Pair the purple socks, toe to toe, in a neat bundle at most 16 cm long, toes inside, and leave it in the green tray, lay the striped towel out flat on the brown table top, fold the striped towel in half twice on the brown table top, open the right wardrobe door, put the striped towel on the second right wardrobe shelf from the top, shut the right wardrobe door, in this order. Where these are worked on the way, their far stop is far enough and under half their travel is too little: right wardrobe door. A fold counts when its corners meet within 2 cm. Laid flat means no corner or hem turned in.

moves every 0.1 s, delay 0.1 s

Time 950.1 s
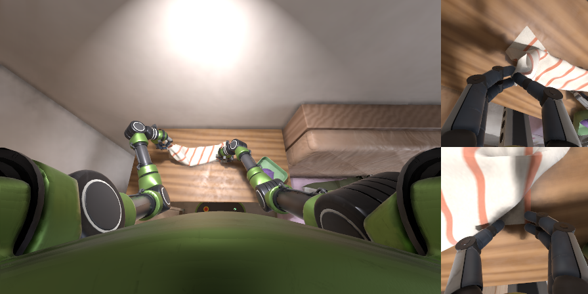C566 R502754337500600500599500489032t500475646i512524646m488524646e543652265 L413714344500600500593500538000t500506642i512493644m488493644e433653259 E500566

hold
hold
hold
hold
hold
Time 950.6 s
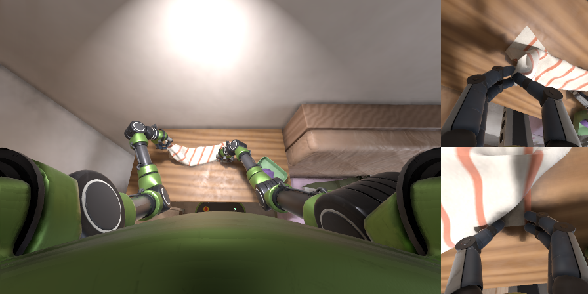C566 R503755337500600500599500488032t500475646i512524646m488524646e543652266 L413714344500600500593500538000t500506642i512493644m488493644e433653259 E500566

R500501499
R500502499
R500503499
R501503499
R501503499
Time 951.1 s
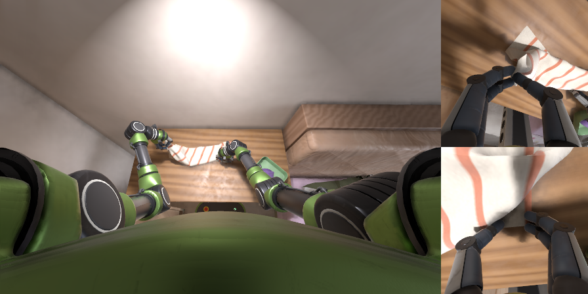C566 R502756337500600500599500488032t500475646i512524646m488524646e543652266 L413714344500600500593500538000t500506642i512493644m488493644e433653259 E500566

R501503499
R501503499
R500504499
R500503499
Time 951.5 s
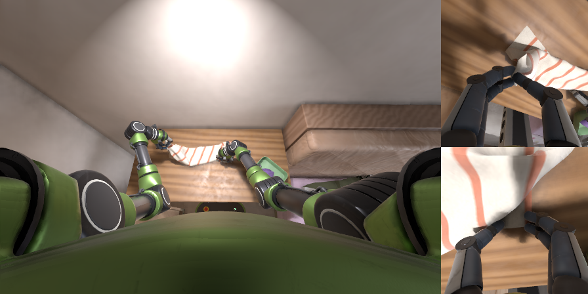C566 R503757337500600500599500488032t500475646i512524646m488524646e543652267 L413714344500600500593500538000t500506642i512493644m488493644e433653259 E500566

hold
R501502499
hold
Ri500500501
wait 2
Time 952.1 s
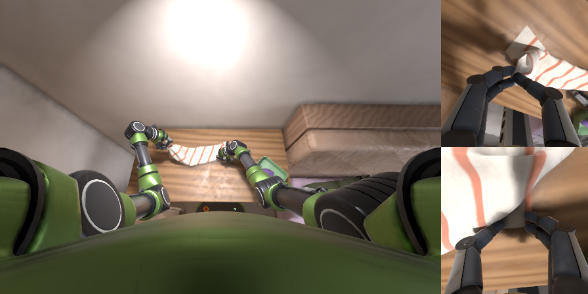C566 R503757337500600500599500488032t500475645i512524646m488524646e543652268 L413714344500600500593500538000t500506642i512493644m488493644e433653259 E500566

hold
Ri500500501m500501501
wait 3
Rt500501500i500499501m500499501
Rt500503499i500497499m500497499
R500502499t500509497i500493498m500493498
Rt500514496i500489497m500489497
Rt500511497i500492498m500492498
Rt500513495i500490497m500489497
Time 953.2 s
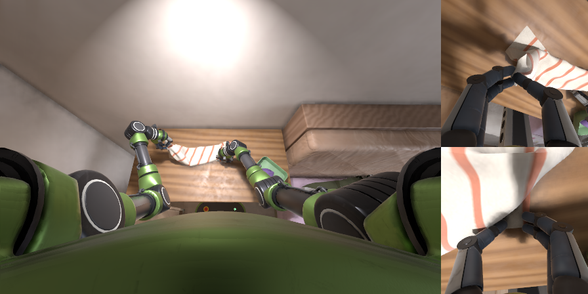C566 R503757337500600500599499488019t500482643i512519645m488518645e543651268 L413714344500600500593500538000t500506642i512493644m488493644e433653259 E500566

Rt500507498i500493499m500493499
R500501498t500502500i500497500m500497500
R500501499t500497503i500501502m500501502
R500502499t500495503m500502502
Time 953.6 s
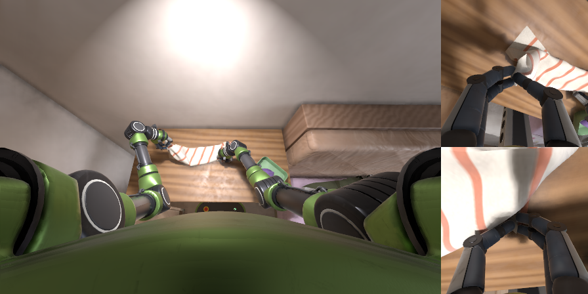C566 R502757337500600500599500488001t500492640i512510643m488510643e543651267 L413714344500600500593500538000t500506642i512493644m488493644e433653259 E500566

Rt500496503i500503502m500503502
R501503499t500497502
Rt500497502i500503502m500503502
R501502499i500504502m500504502
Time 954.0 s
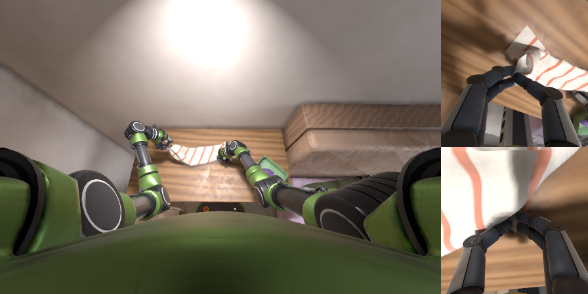C566 R502757337500600500599500488005t500489643i512511644m488510644e542651268 L413714344500600500593500538000t500506642i512493644m488493644e433653259 E500566

Rt500495502i500505502m500505502
R501502499t500493502i500506502m500507502
Rt500493502i500507502m500507502
Rt500492502i500507502m500508502
R501502498t500495502i500505502m500505502
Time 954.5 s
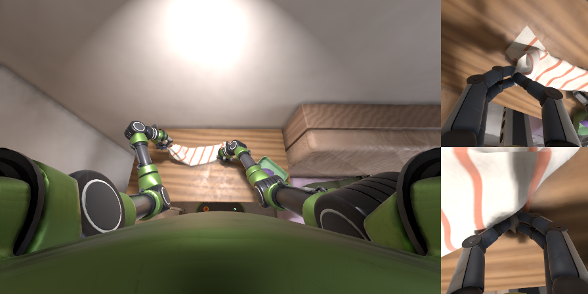C566 R502757337500600500599500488011t500485644i512514645m488513645e542651268 L413714344500600500593500538000t500506642i512493644m488493644e433653259 E500566

Rt500495502i500505503m500505502
R501502498t500501500i500501501m500501501
R501502498t500505498i500498499m500497499
Rt500508497i500496499m500495499
Rt500512495i500492497m500491497
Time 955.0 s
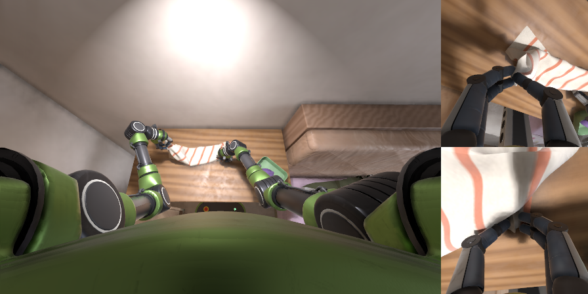C566 R502757337500600500599500488011t500486644i512514645m488514645e542651268 L413714344500600500593500538000t500506642i512493644m488493644e433653259 E500566

R500501498t500514494i500490497m500489497
Rt500515492i500487495m500487495
Rt500513494m500489496
R500501499t500511495i500491497m500490496
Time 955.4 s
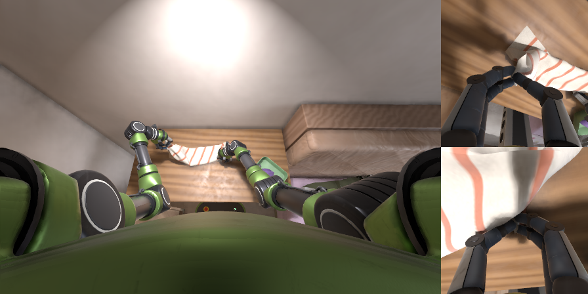C566 R502757337500600500599500488000t500495641i512508643m488507644e542651268 L413714344500600500593500538000t500506642i512493644m488493644e433653259 E500566

Rt500509496i500493498m500492497
R500502499t500508497m500493498
Rt500506498i500494498m500494498
Rt500505499i500495499m500495499
Rt500504499i500496499
Rt500510496i500491497m500491497
R500502499t500510495m500490496
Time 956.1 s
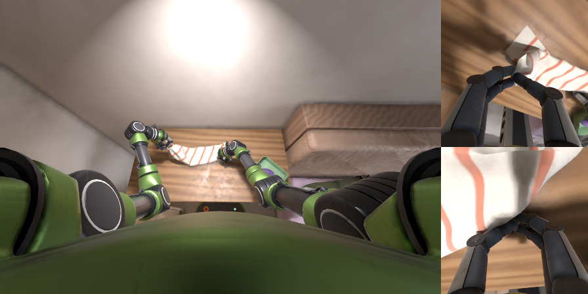C566 R502757337500600500599500488000t500495642i512508644m488508644e542651268 L413714344500600500593500538000t500506642i512493644m488493644e433653259 E500566

R500501499t500514493i500488495m500487495
Rt500514492i500487494m500486494
Rt500515492
hold
hold
R501502499
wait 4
R501499499
R501497498
R502494496
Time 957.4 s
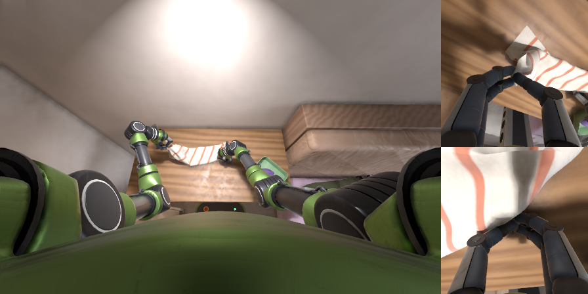C566 R502757337500600500599500488000t500495642i512508644m488507644e542651268 L413714344500600500593500538000t500506642i512493644m488493644e433653259 E500566

R502490494
R503486494
R503484493
R503483494
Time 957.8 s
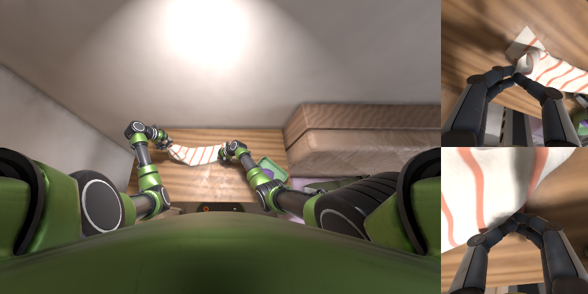C566 R502754335500600500599500488000t500495642i512508644m488507644e543652264 L413714344500600500593500538000t500506642i512493644m488493644e433653259 E500566

R502484494
R502484495
R503486495
R502488496
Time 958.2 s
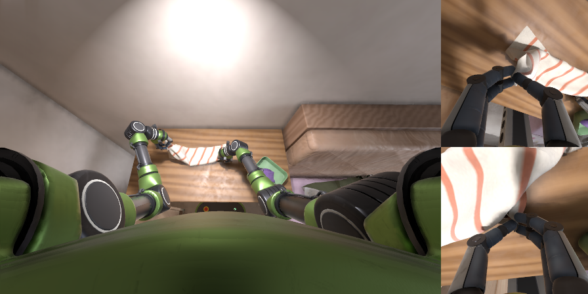C566 R503749334500600500599500488000t500495642i512508644m488507644e545653260 L413714344500600500593500538000t500506642i512493644m488493644e433653259 E500566

R502491496
hold
hold
hold
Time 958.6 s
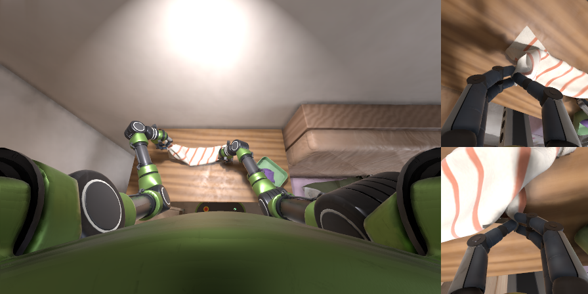C566 R503747333500600500599500488000t500495642i512508644m488507644e546654257 L413714344500600500593500538000t500506642i512493644m488493644e433653259 E500566

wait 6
R501496496 L501498498
R501492493501501500500 L501497497
R502488489501502500500 L502496495
R504485485500503500500 L502494494
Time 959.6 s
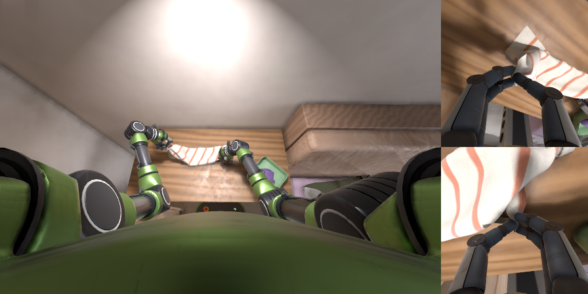C566 R504746332500600500599500488000t500495642i512508644m488507644e547654255 L413714344500600500593500538000t500506642i512493644m488493644e433653258 E500566

R505482483500503500500 L502493493
R507480482500504500500 L502491494
R507479483500504500500 L502490495
R508479485500504500500 L502489496
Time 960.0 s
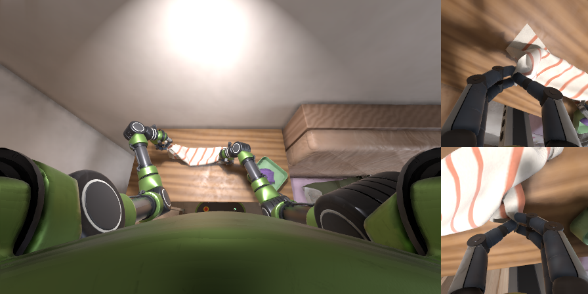C566 R505741328500600500599500485000t500495642i512508644m488507644e549655248 L413712342500600500593500538000t500506642i512493644m488493644e434654257 E500566

R507478487500504500500 L502488497500499501500
R507477489500504500500 L502487498
R506476491500504500500 L502487498
R506475492500504500500 L502487499
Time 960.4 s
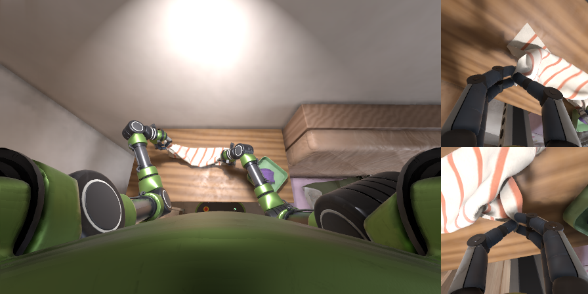C566 R507734324500600501598500480000t500495642i512508644m488507644e551655241 L414709342500600500592500538000t500506642i512493644m488493644e434654256 E500566

R506474494500504500500 L502487498
R506473494500504500500 L502486499
R505472496 L501485499
R504470498500503500500 L501484500500499500500
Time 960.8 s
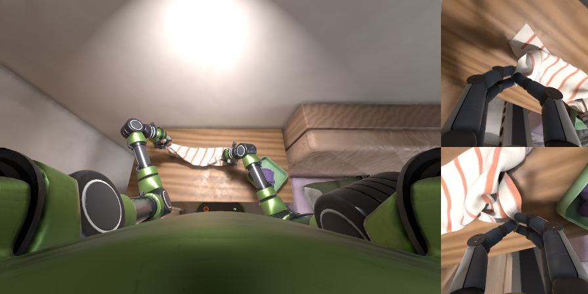C566 R509726322500600501597500476000t500495642i512508644m488507644e553655237 L414705341499600500592501539000t500506642i512493644m488493644e435654256 E500566

R504469501 L500483502
R505468505500502500500 L500483503500498500500
R507467509 L499481504
R508466512500502500500 L499480505
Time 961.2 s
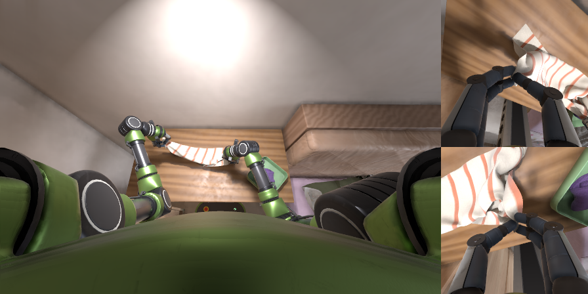C566 R510717322500600501596500473000t500495642i512508644m488507644e553654235 L414700342499600500592501540000t500506642i512493644m488493644e434654257 E500566

R508466514 L499478506500499500500
R506466515 L499478506500498500500
R504466516500501500500 L500477507
R503466518 L501478508
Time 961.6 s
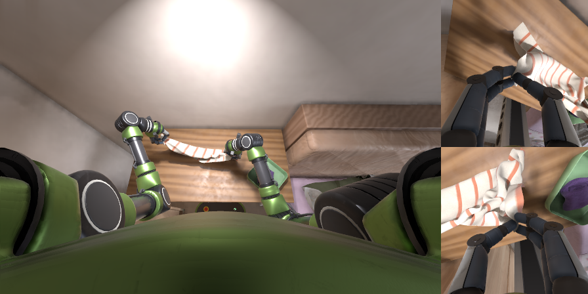C566 R512707326500600501596500472000t500495642i512508644m488507644e552655238 L414694344499600500591501541000t500506642i512493644m488493644e433653259 E500566

R503467518500502500500 L501478509501499500500
R502468519 L501479509500499500500
R501469519 L501480509500498500500
R501470519500502500500 L502479509
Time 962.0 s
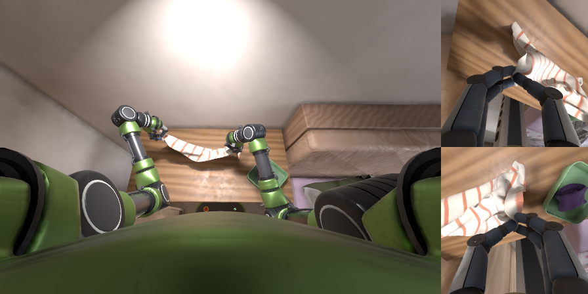C566 R513696332500600501596501470000t500495642i512508644m488507644e551655244 L414687347499600500591501542000t500506642i512493644m488493644e432653262 E500566

R501471519 L502480509
R502473518 L501480509500499500500
R502473518 L500481508
R501474518500501500500 L499483508
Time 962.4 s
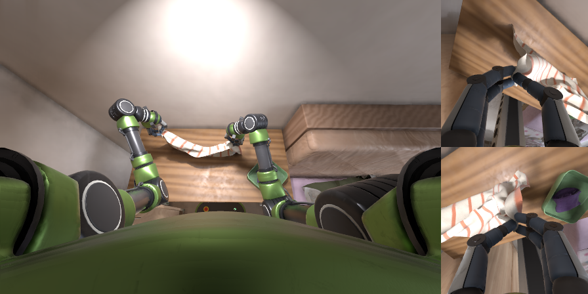C566 R513687338500600501595501469000t500495642i512508644m488507644e549654251 L414681350499600500590501544000t500506642i512493644m488493644e431652266 E500566

R501475519 L499484509500499500500
R500475520 L499484510
R500476522500501500500 L498484511500499500500
R499477524 L498484511501499500500
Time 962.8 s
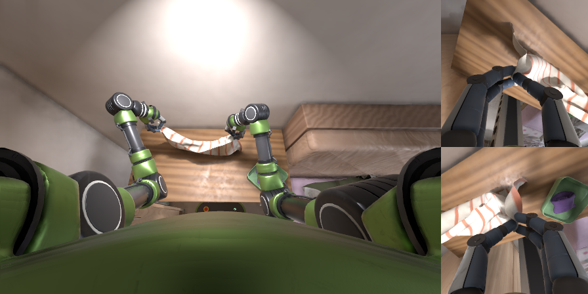C566 R513680345500600501595501468000t500495642i512508644m488507644e547653259 L414676353499600500590501545000t500506642i512493644m488493644e429650270 E500566

R500478524500501500500 L498485511501498500500
R501478524 L499485510
R501480522500501500500 L499486509
R501483521 L500487508
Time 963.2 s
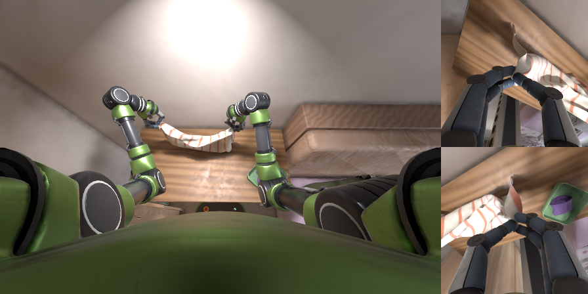C566 R513673352500600500594500467000t500495642i512508644m488507644e546651268 L413672357499600500589500546000t500506642i512493644m488493644e428649274 E500566

R501486517501501500500 L500489507
R501488514 L500490506
L501494503500499500500
hold
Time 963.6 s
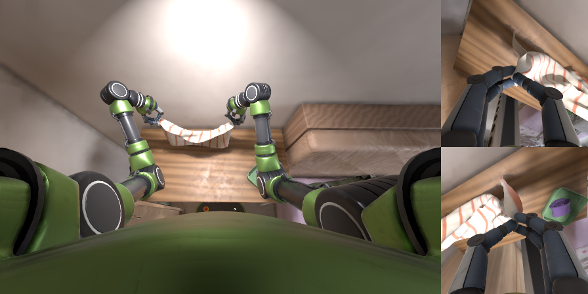C566 R513668358500600501594501466000t500495642i512508644m488507644e545649275 L413668359499600501589500546000t500506642i512493644m488493644e427648277 E500566

L501498499
L500498499500500500500
hold
hold
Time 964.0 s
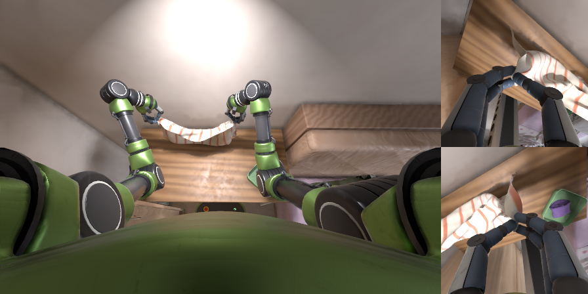C566 R513667360500600501594501466000t500495642i512508644m488507644e544649276 L413667360500600500588500547000t500506642i512493644m488493644e427647278 E500566

hold
hold
hold
hold
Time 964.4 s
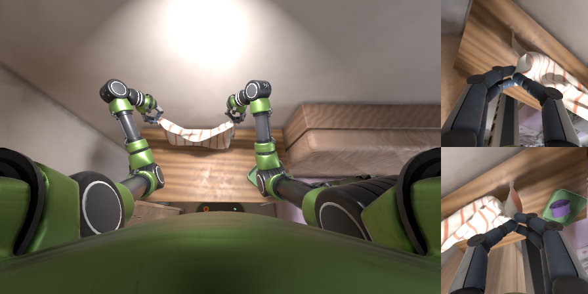C566 R513667360500600501594501466000t500495642i512508644m488507644e544649276 L413667360500600500588500547000t500506642i512493644m488493644e426647278 E500566

hold
hold
hold
hold
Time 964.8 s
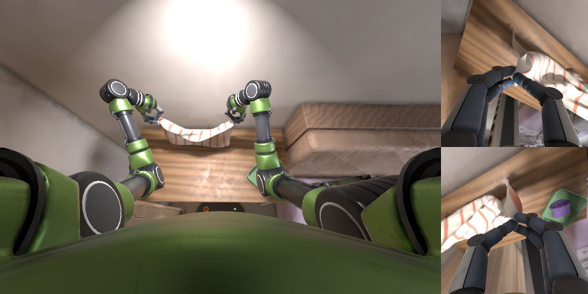C566 R513667360500600501594501466000t500495642i512508644m488507644e544649276 L413667360500600500588500547000t500506642i512493644m488493644e426647278 E500566

hold
hold
hold
hold
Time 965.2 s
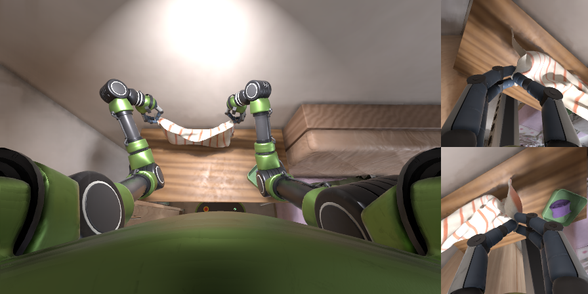C566 R513667360500600501594501466000t500495642i512508644m488507644e544649276 L413667360500600500588500547000t500506642i512493644m488493644e426647278 E500566

hold
hold
hold
hold
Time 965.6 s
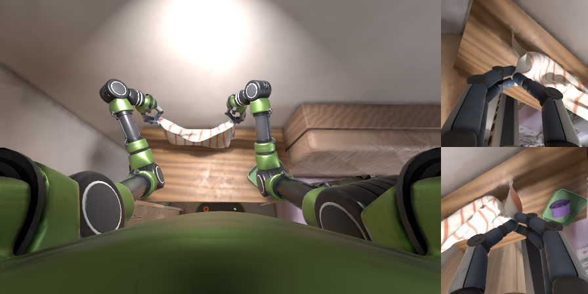C566 R513667360500600501594501466000t500495642i512508644m488507644e544649276 L413667360500600500588500547000t500506642i512493644m488493644e426647278 E500566

hold
hold
hold
hold
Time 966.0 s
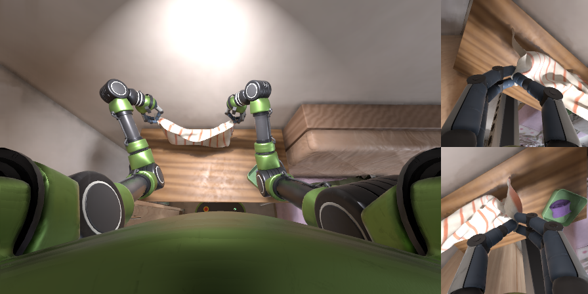C566 R513667360500600501594501466000t500495642i512508644m488507644e544649276 L413667360500600500588500547000t500506642i512493644m488493644e426647278 E500566

hold
hold
hold
hold
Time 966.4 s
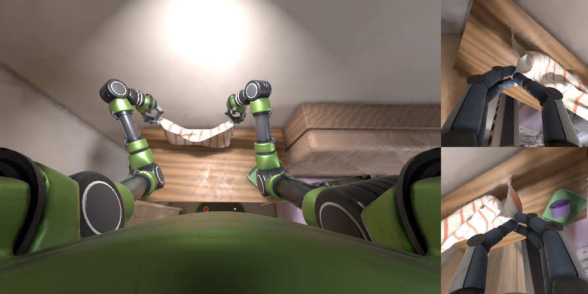C566 R513667360500600501594501466000t500495642i512508644m488507644e544649276 L413667360500600500588500547000t500506642i512493644m488493644e426647278 E500566

hold
hold
hold
hold
hold
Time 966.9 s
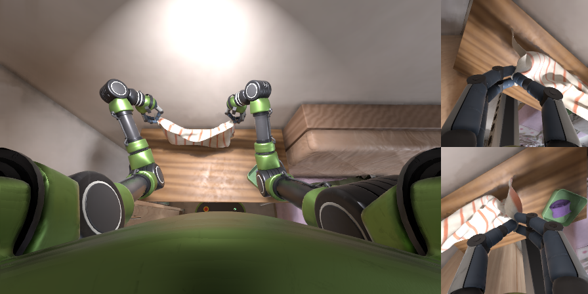C566 R513667360500600501594501466000t500495642i512508644m488507644e544649276 L413667360500600500588500547000t500506642i512493644m488493644e426647278 E500566

hold
hold
hold
hold
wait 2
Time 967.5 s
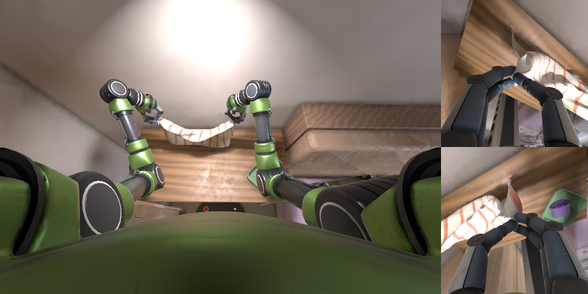C566 R513667360500600501594501466000t500495642i512508644m488507644e544649276 L413667360500600500588500547000t500506642i512493644m488493644e426647278 E500566

R501499500 L500499500
R501499501 L500499501
R501499503 L498499502
R502500504 L497500503
R502500504 L496500504
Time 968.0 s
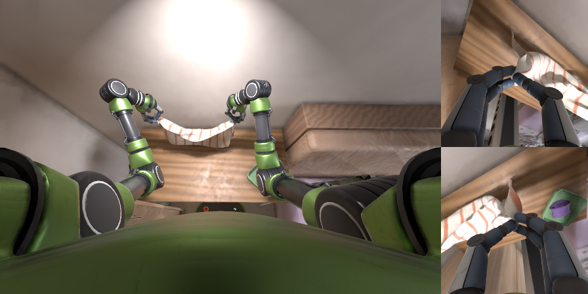C566 R513667360500600501594501466000t500495642i512508644m488507644e544649277 L412667361500600500588500547000t500506642i512493644m488493644e426647278 E500566

R502500504 L496500504500501500500
R502499505 L496499504
R502499505 L496499504
R503500505 L496499505
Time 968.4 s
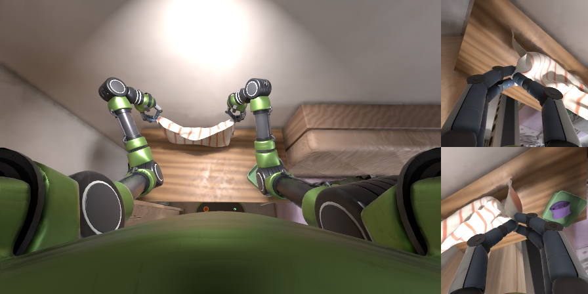C566 R513667362500600501594501466000t500495642i512508644m488507644e544648278 L411668362500600500589500546000t500506642i512493644m488493644e425646280 E500566

R503500505500499500500 L496499505
R504500505 L496499505
R503500505 L496500505
R503500504 L496500505
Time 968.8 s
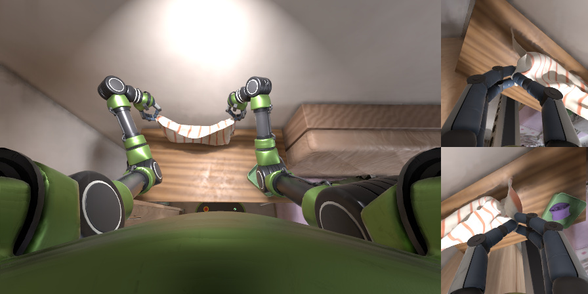C566 R514668364500600501594501467000t500495642i512508644m488507644e544647279 L409668364500600500589500546000t500506642i512493644m488493644e424645281 E500566

R503500504 L496500505500501500500
R504500504 L496499505
R504500505 L496499505
R503500505 L496500505
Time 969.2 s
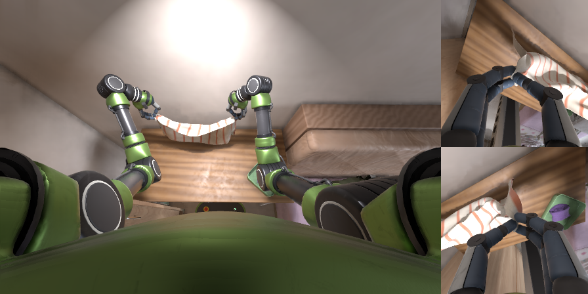C566 R515668366500600501594501467000t500495642i512508644m488507644e544647281 L408668366500600500589500545000t500506642i512493644m488493644e423644283 E500566

R503501505500499500500 L496501505
R502501505 L496501505
R502500505 L495500505
R502499505 L495500505
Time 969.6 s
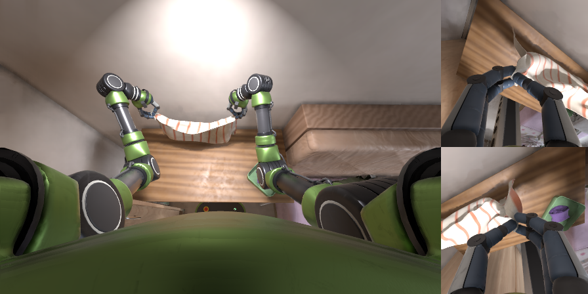C566 R516668368500600501595500468000t500495642i512508644m488507644e545646282 L406668368500600500589500545000t500506642i512493644m488493644e423643285 E500566

R502499504 L496499505
R503500504 L497499506500501500500
R503501504 L497500505
R504501505 L496500505
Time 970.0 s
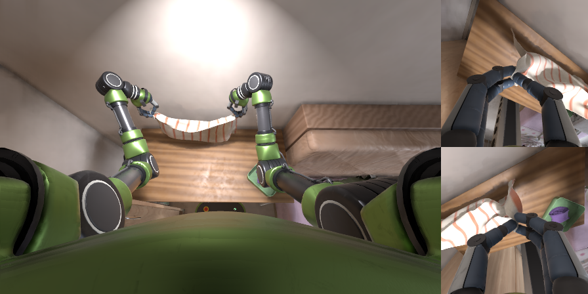C566 R516668369500600501595500468000t500495642i512508644m488507644e545646284 L405669370500600500589500545000t500506642i512493644m488494644e422642287 E500566

R503501505500499500500 L496500505
R503500506 L495499505
R502500506 L495499504
R502500506 L495499504
